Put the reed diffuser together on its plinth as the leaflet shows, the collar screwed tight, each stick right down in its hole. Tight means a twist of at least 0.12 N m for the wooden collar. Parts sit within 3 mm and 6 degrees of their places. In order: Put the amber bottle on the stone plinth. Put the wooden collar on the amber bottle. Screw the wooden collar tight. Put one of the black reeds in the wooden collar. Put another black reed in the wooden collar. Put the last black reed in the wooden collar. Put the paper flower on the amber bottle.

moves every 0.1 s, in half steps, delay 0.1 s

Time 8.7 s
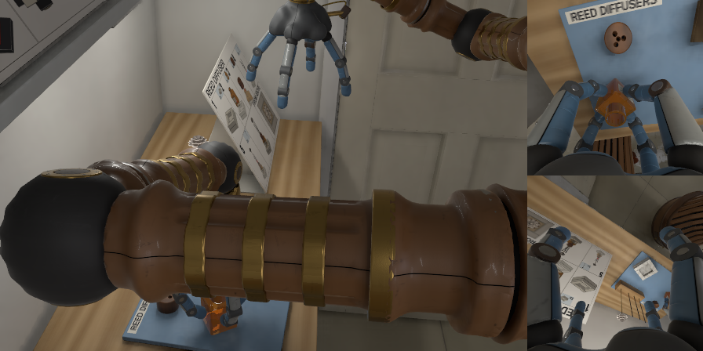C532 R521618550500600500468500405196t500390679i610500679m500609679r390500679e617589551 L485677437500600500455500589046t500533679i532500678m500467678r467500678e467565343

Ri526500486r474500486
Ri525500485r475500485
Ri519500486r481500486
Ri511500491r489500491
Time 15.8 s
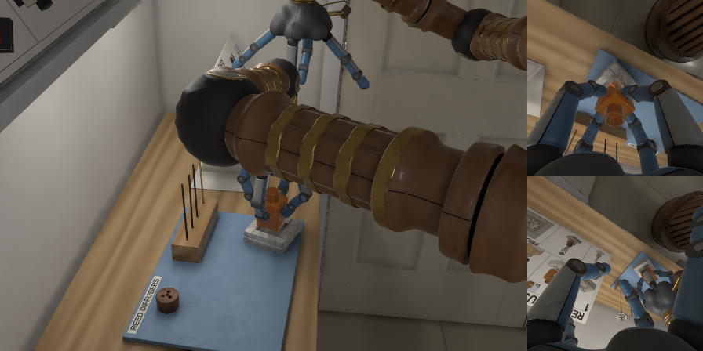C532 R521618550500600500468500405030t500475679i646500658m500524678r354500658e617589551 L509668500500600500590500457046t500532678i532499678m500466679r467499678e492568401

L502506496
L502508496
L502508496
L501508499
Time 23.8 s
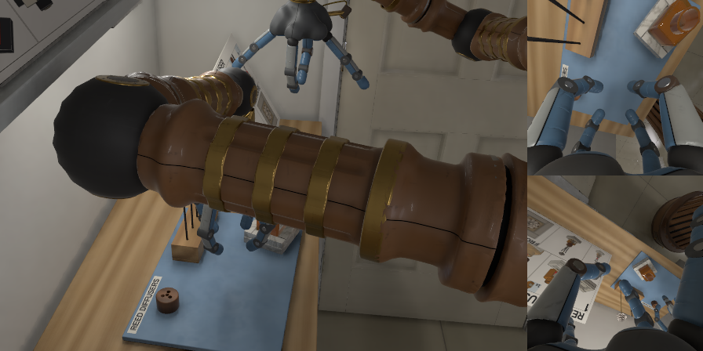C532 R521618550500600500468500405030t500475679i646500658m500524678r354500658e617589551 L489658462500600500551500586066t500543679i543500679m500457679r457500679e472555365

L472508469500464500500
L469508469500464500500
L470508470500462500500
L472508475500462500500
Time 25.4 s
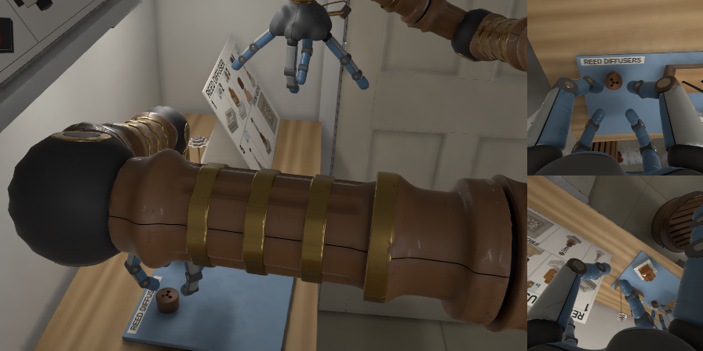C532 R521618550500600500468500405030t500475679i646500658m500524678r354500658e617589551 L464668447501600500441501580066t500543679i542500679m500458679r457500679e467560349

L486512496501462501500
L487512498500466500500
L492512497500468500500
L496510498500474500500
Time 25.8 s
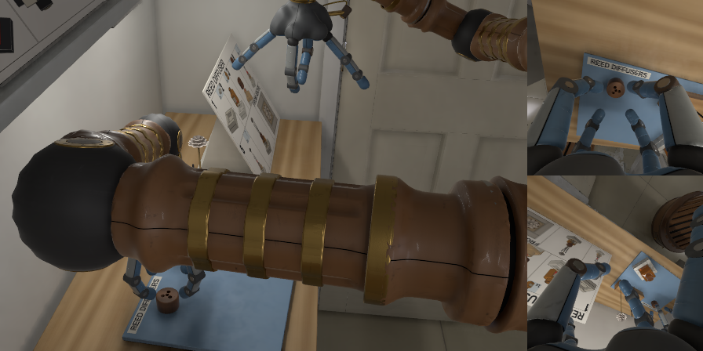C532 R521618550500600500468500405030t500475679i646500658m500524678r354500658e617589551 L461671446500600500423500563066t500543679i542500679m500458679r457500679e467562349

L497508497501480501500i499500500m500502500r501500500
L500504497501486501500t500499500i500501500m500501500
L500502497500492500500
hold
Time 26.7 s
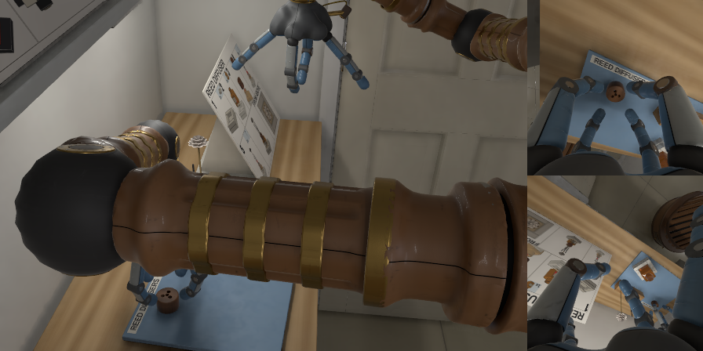C532 R521618550500600500468500405030t500475679i646500658m500524678r354500658e617589551 L460674446500600500413500548063t500541679i541500679m500459679r458500679e468564349

L500520500t500499500i499500500m500501500r501500500
L501522499t500499500
L501522499i501500501m500499501r500500501
L501522499t500497499i496500499m500504499r504500499
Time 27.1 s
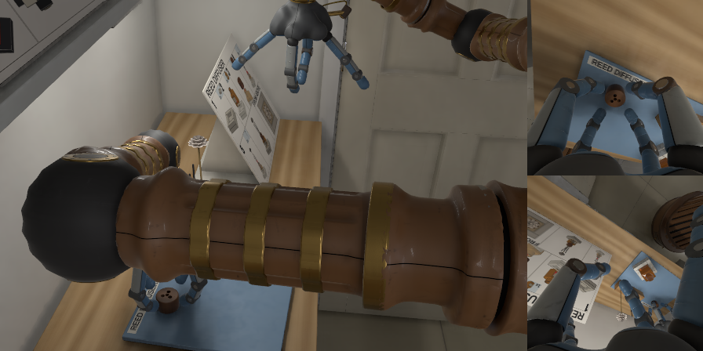C532 R521618550500600500468500405030t500475679i646500658m500524678r354500658e617589551 L460678447500600500413500549060t500540679i540500678m500461679r460500678e468566350

L502520496t500499500i500499500m500501500r500499500
L502516496i500499500r500499500
L500510497i501500501r499500501
hold
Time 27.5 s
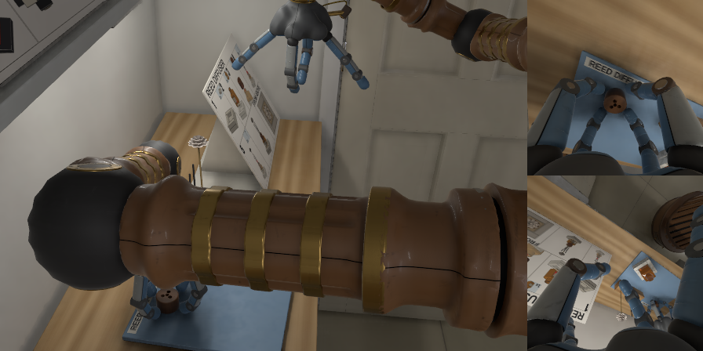C532 R521618550500600500468500405030t500475679i646500658m500524678r354500658e617589551 L460683447500600500413500549057t500539679i539500678m500462679r461500678e468569351

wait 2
Lt500495500i494500500m500505500r506500500
hold
Lt500495500i494500500m500505500r506500500
Lt500495500i494500500m500505500r506500500
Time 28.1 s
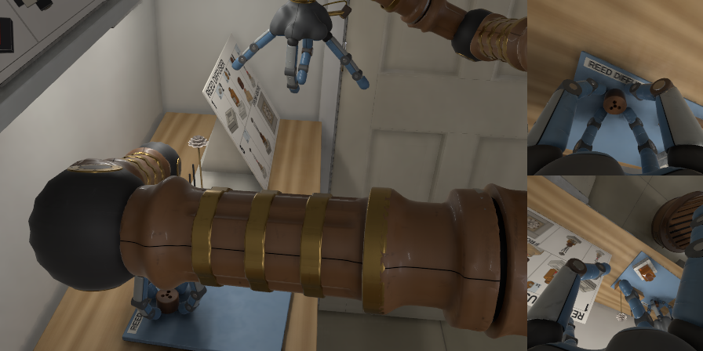C532 R521618550500600500468500405030t500475679i646500658m500524678r354500658e617589551 L460683447500600500413500548053t500536679i536500679m500464679r464500679e468570351

Lt500495500i494500500m500505500r506500500
Lt500495500i494500500m500505500r506500500
Lt500495500i494500500m500505500r506500500
Lt500499499i497500498m500502499r503500498
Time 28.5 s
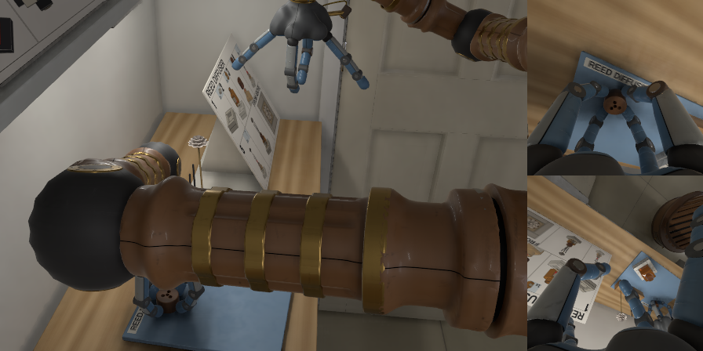C532 R521618550500600500468500405030t500475678i646500658m500524678r354500658e617589551 L460683447500600500413500548040t500530679i530500680m500470679r471500680e468570351

Lt500495497i491500495m500508496r509500495
Lt500491495i486500492m500513493r514500492
Lt500490495i483500492m500515493r517500492
Lr516500493
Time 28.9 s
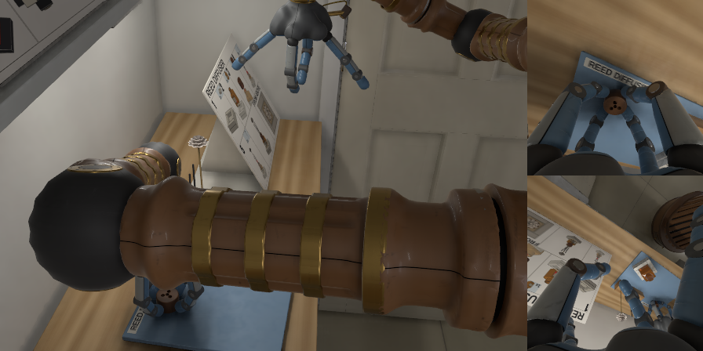C532 R521618550500600500468500405030t500475679i646500658m500524678r354500658e617589551 L460683447500600500413500548037t500529679i528500679m501472679r472500679e468570351

hold
hold
L502496496500498500500m499514494
L503492497500496500500
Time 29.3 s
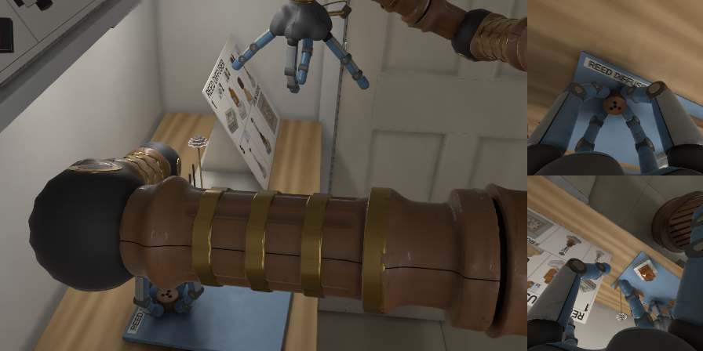C532 R521618550500600500468500405030t500475679i646500658m500524678r354500658e617589551 L460683447500600500412500548037t500528678i528500679m501472678r472500679e468570351

L503482497500492500500
L504474499500490500500
L507466499500486500500
L513462499500482500500
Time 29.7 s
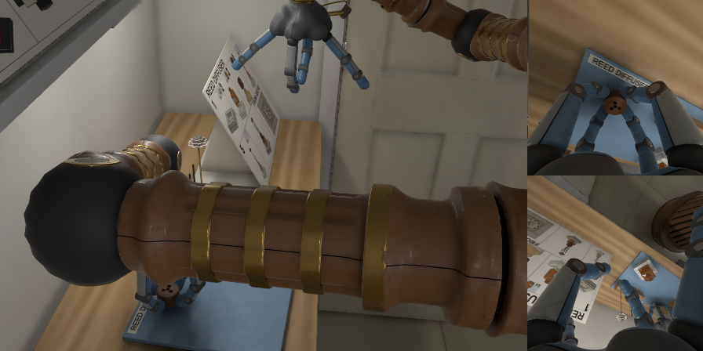C532 R521618550500600500468500405030t500475679i646500658m500524678r354500658e617589551 L461680447500600500410500544037t500528678i528500679m501472679r472500679e468568351

L521456502500478500500
L531452504500476500500
L538450506500474500500
L546452509500470500500
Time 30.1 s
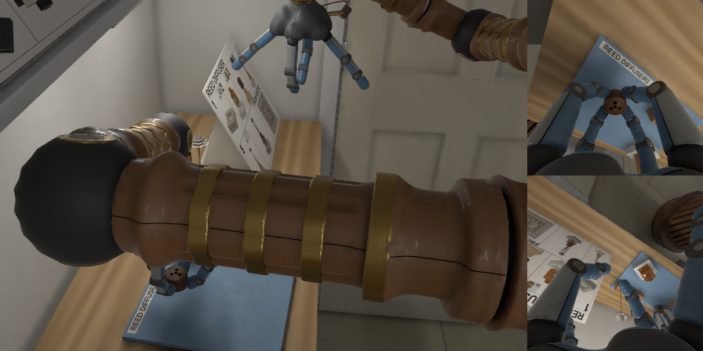C532 R521618550500600500468500405030t500475679i646500658m500524678r354500658e617589551 L466670448500600500403500526037t500528678i528500679m501472679r472500679e468561350

L551452518500470500500
L554454527500470500500
L555460531499470499500i484499493m499514493r516501493
L558466537499470499500
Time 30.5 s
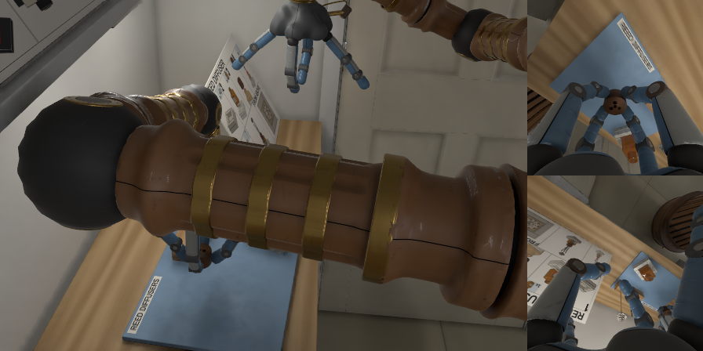C532 R521618550500600500468500405030t500475679i646500658m500524678r354500658e617589551 L477660453499600500400499502037t500528678i528500679m501472679r472500679e468555353

L557466542500468500500
L557468548501468499500
L554474551501470499500
L551478554500470500500e521504559
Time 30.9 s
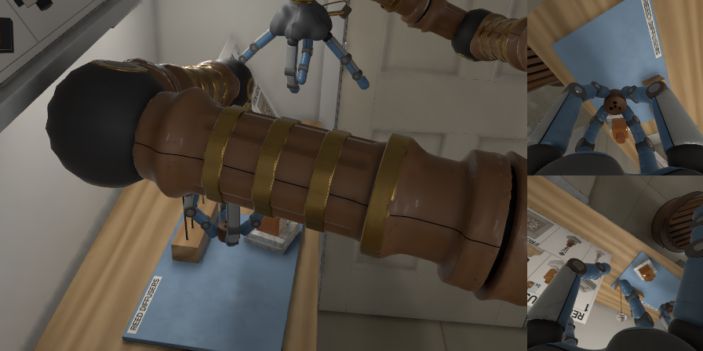C532 R521618550500600500468500405030t500475679i646500658m500524678r354500658e617589551 L489653463500600500402500478037t500528678i528500679m500472678r472500679e471551363

L547482558500470500500
L545486559500470500500
L540490559500470500500
L537492558501470499500
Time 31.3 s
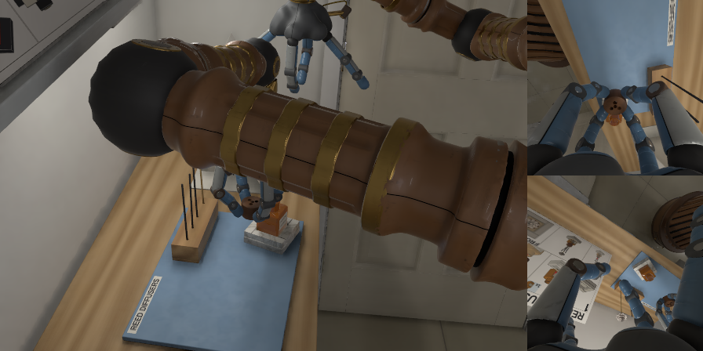C532 R521618550500600500468500405030t500475679i646500658m500524678r354500658e617589551 L499649477500600499410500456037t500528678i528500679m500472678r472500679e477551377

L533496557503470500500
L527498557501470501500
L520504552501470501500
L516510548503470500500
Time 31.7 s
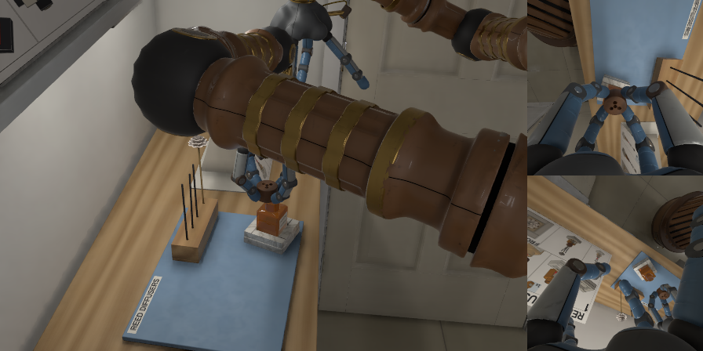C532 R521618550500600500468500405030t500475679i646500658m500524678r354500658e617589551 L505649489500600499421500438037t500528678i528500679m500472678r472500679e484552390

L512514537503472500500
L509516527500474500500
L508516517500478500500
L505516512501482501500
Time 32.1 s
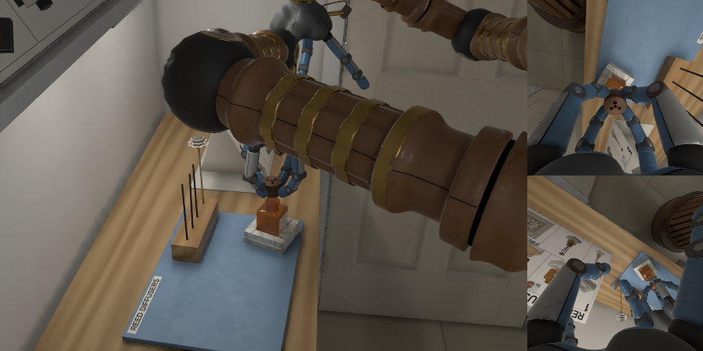C532 R521618550500600500468500405030t500475679i646500658m500524678r354500658e617589551 L508653498501600499438500421037t500528678i528500679m500472678r472500679e489555398

L503514506501484501500
L503512500503488500500
L503508497503492500500
L503504497
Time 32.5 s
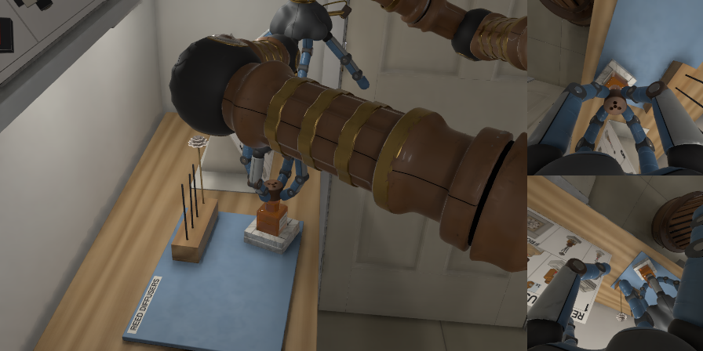C532 R521618550500600500468500405030t500475679i646500658m500524678r354500658e617589551 L508656500500600500447500415037t500528678i528500679m500472678r472500679e491558400

L503500497500498500500
hold
hold
L500500497
L500502497
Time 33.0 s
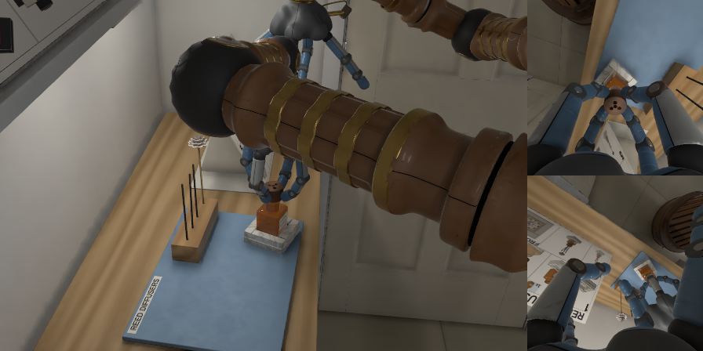C532 R521618550500600500468500405030t500475679i646500658m500524678r354500658e617589551 L509657500500600500449500414037t500528678i528500679m500472678r472500679e491558400

L500504497
L502506496
L502506496
L501506499
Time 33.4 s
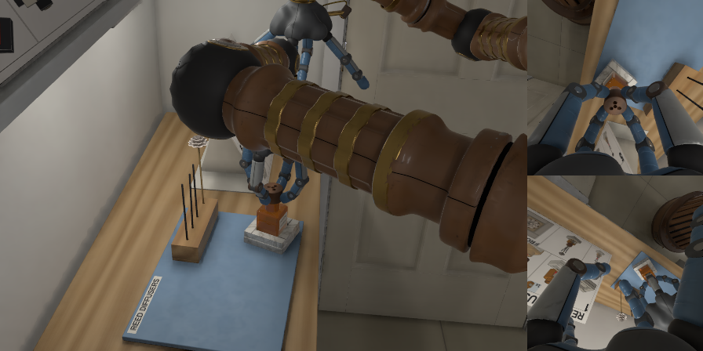C532 R521618550500600500468500405030t500475679i646500658m500524678r354500658e617589551 L508658500500600500449500414037t500528678i528500679m500472678r472500679e491559400

L501506499
L502506496t500491496r516502492
L502504496
L501502499
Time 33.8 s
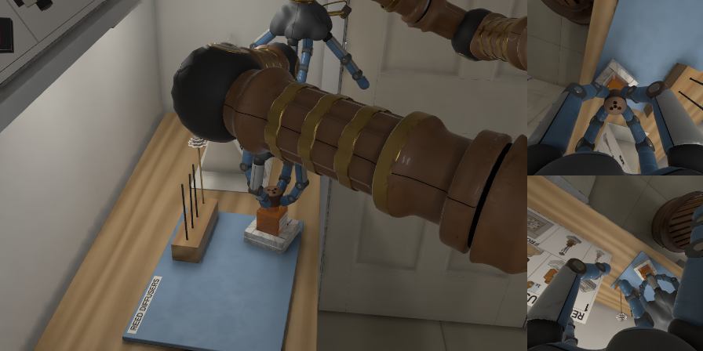C532 R521618550500600500468500405030t500475679i646500658m500524678r354500658e617589551 L508660500500600500449500414037t500528678i528500679m500472678r472500679e491560401

hold
hold
L502498496
hold
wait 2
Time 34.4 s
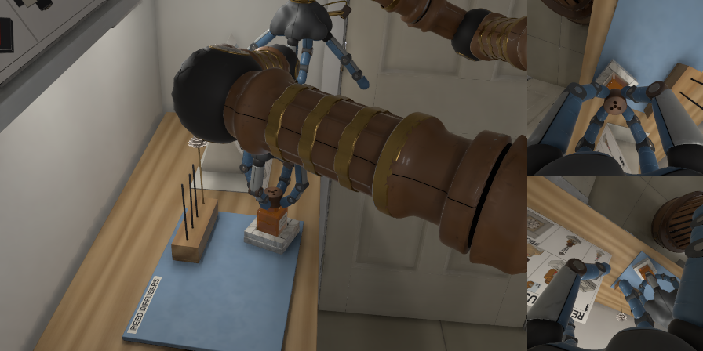C532 R521618550500600500468500405030t500475679i646500658m500524678r354500658e617589551 L508661500500600500449500414037t500528678i528500679m500472678r472501679e491560401

L503500497
L502502496
L500504497
hold
L503500497i484500493r516500492
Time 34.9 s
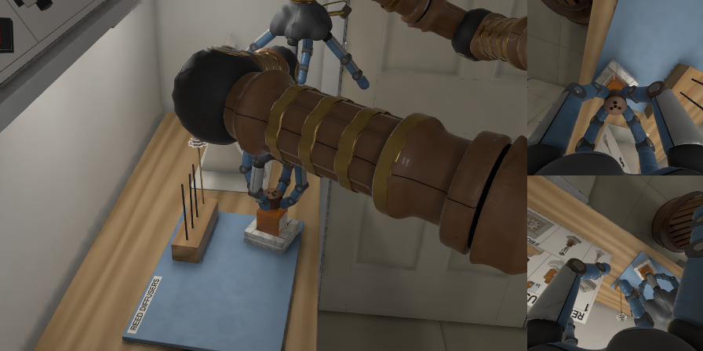C532 R521618550500600500468500405030t500475679i646500658m500524678r354500658e617589551 L508662500500600500449500414037t500528678i528500679m500472678r472501679e492561401

hold
hold
hold
L502502496
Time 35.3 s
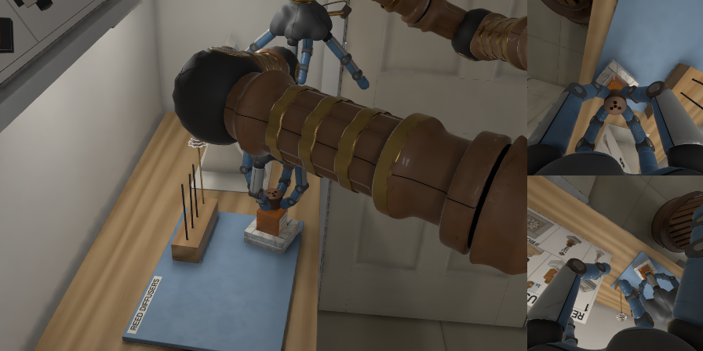C532 R521618550500600500468500405030t500475679i646500658m500524678r354500658e617589551 L508662500500600500449500414037t500528678i528500679m500472678r472500679e492561401

L502504496
hold
hold
L502502496500516500500
L500502497500532500500
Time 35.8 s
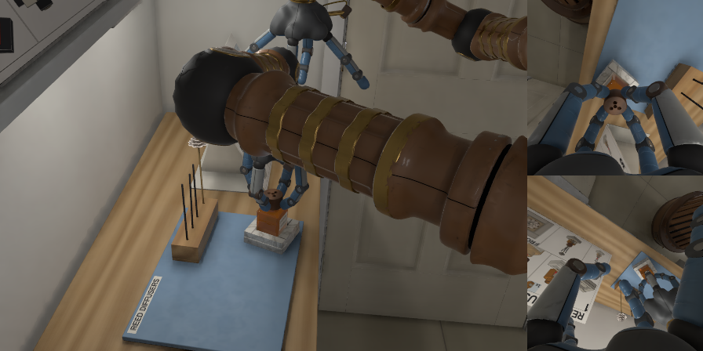C532 R521618550500600500468500405030t500475679i646500658m500524678r354500658e617589551 L509662500500600500449500414037t500528678i528500679m500472678r472500679e492561401

L500502497500536500500
L500502497500538500500
L499502496500538500500
L499502496501538501500
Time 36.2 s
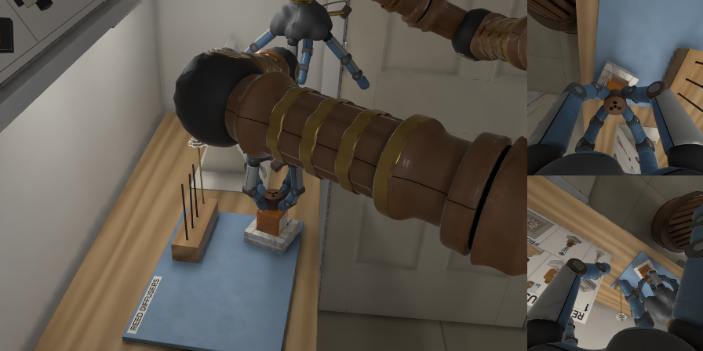C532 R521618550500600500468500405030t500475679i646500658m500524678r354500658e617589551 L509662500500600500428500430037t500528678i528500679m500472678r472500679e492562401

L499502496501538501500
L499502496500536500500
L499502496500536500500
L500502497500538500500
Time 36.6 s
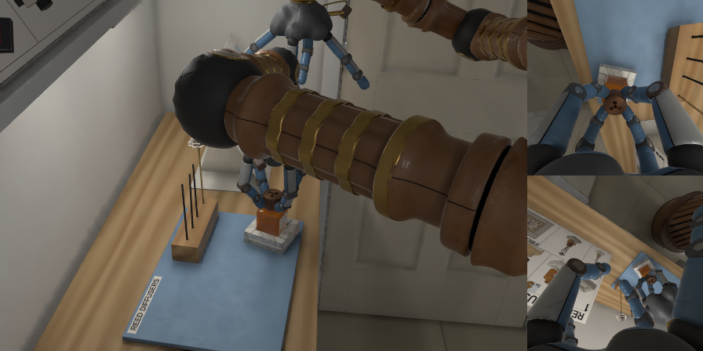C532 R521618550500600500468500405030t500475679i646500658m500524678r354500658e617589551 L508662500500600500412500453037t500528678i528500679m500472678r472500679e492562401

L500502497500538500500
L500502497500538500500
L497502497501538501500
L497500497501538501500
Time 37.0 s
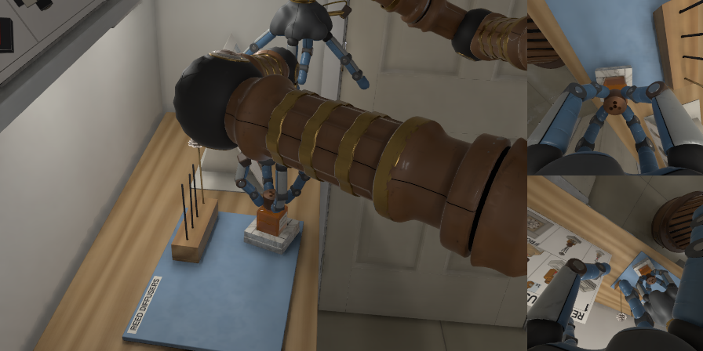C532 R521618550500600500468500405030t500475679i646500658m500524678r354500658e616589551 L508662500501600500402501480037t500528678i528500679m500472678r472500679e492562401

L499502499500538500500
L499502499500536500500
L500502497501536501500
L500502497501538501500
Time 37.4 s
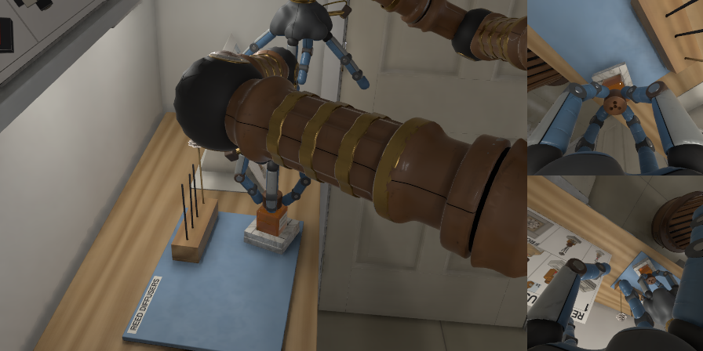C532 R521618550500600500468500405030t500475679i646500658m500524678r354500658e616589551 L508662500501600500400501508037t500528678i528500679m500472678r472500679e492563401

L499502499500538500500
L499502499500538500500
L499502496501538501500
L499502496501534501500
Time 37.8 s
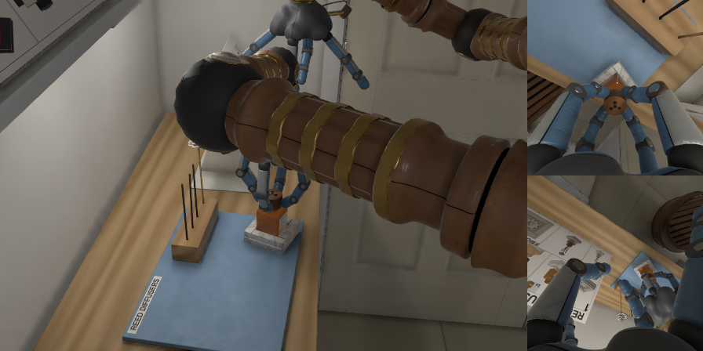C532 R521618550500600500468500405030t500475679i646500658m500524678r354500658e616589551 L508662500500600500405501533037t500528678i528500679m500472678r472500679e492563401

L499502496500522500500i484501492r516501493
hold
hold
L499502499500516500500
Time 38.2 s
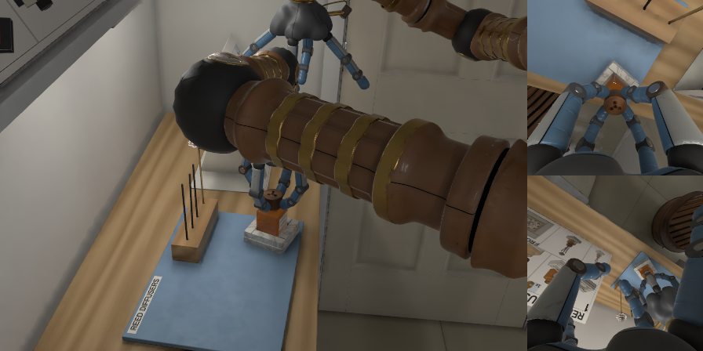C532 R521618550500600500468500405030t500475679i646500658m500524678r354500658e617589551 L508662500500600500414500551037t500528678i528500679m500472678r472500679e491563401

L499504499500532500500
L500504497501536501500
L500502497501536501500
L499504499500538500500
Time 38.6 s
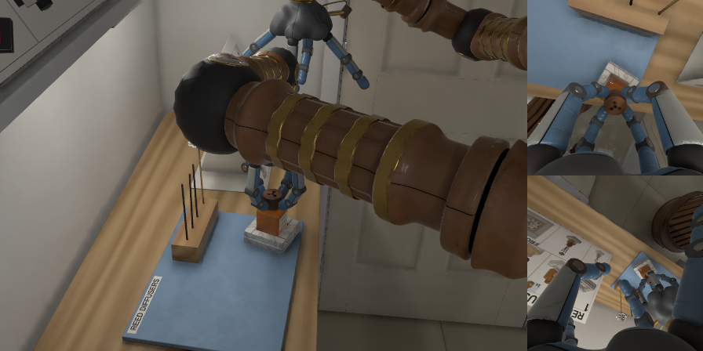C532 R521618550500600500468500405030t500475679i646500658m500524678r354500658e616589551 L508662500500600500425500566037t500528678i528500679m500472678r472500679e491564400

L499504499500538500500
L499504499500538500500
L499504499500538500500
L499504499500538500500
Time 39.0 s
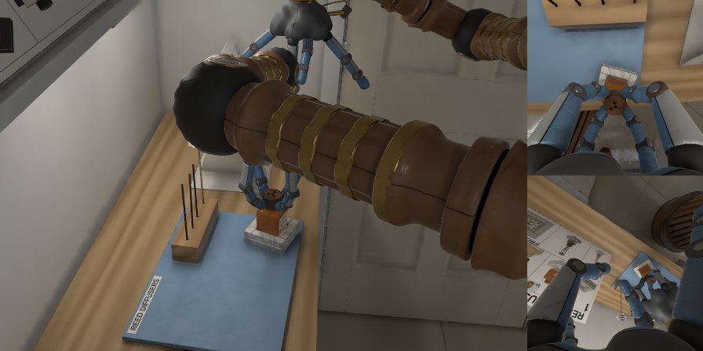C532 R521618550500600500468500405030t500475679i646500658m500524678r354500658e616589551 L508662500500600500447500585037t500528678i528500679m500472678r472500679e492564401

L499504499501538501500
L500504500501536501500
L501504499500536500500
L501504499500538500500
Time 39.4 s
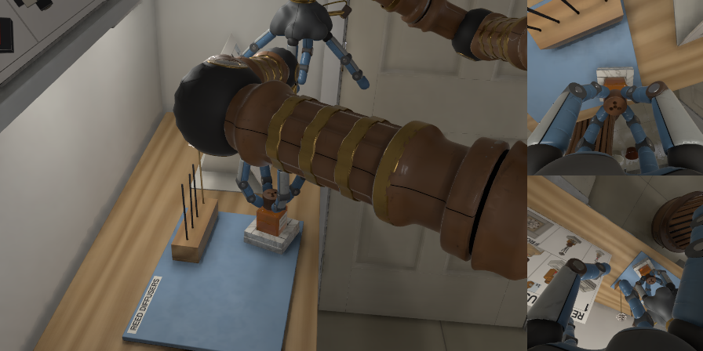C532 R521618550500600500468500405030t500475679i646500658m500524678r354500658e616589551 L508662500500600500473500596037t500528678i528500679m500472678r472500679e492564401

L500504500500538500500
L499504499501538501500
L500504497501538501500
L499504499500538500500
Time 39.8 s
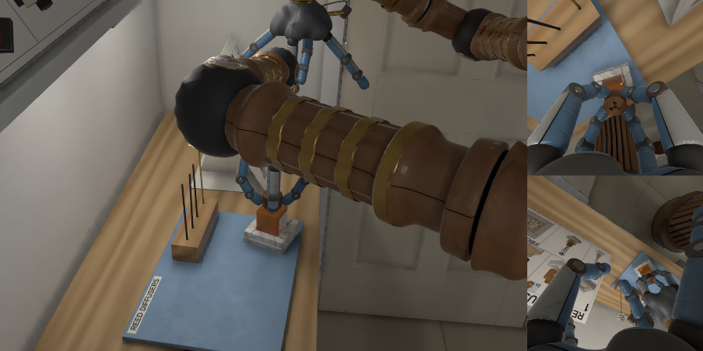C532 R521618550500600500468500405030t500475679i646500658m500524678r354500658e616589551 L508662500500600500501500600037t500528678i528500679m500472678r472500679e492565401

L500504500500536500500
L500504500500536500500
L500504500500538500500
L501504499501538501500
